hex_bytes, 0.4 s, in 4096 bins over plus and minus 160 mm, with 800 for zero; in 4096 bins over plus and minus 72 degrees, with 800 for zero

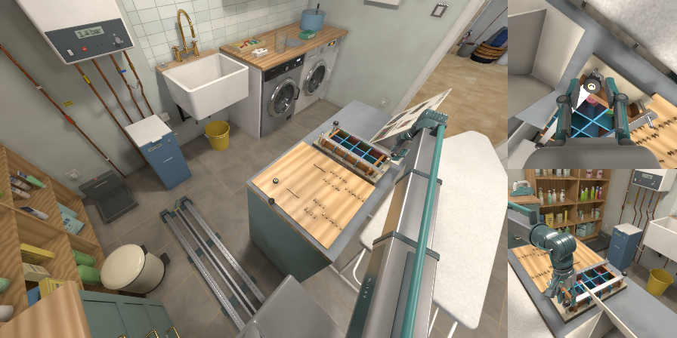R 695 667 614, 7 99 14, -21 15 -97, 41. Base. Camera 1613, 0 79 62, 100 0 0

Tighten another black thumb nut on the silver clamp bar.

8008008008007FC8B7FD5800800800
